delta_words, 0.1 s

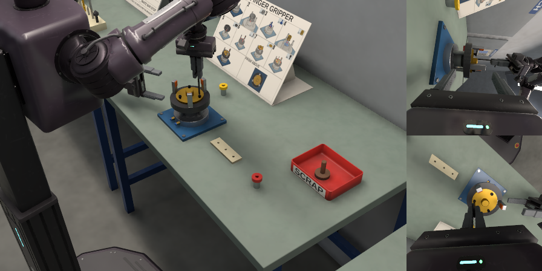R -51 770 1258, 0 100 -1, -96 0 29, 4. L -185 856 1335, 89 0 -46, 0 -100 0, 86. Base. Camera 963, -3 63 78, 100 4 0

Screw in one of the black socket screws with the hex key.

R right 3 away 1 ccw 29 tipleft 1 close 4 L right 0 tipaway 0
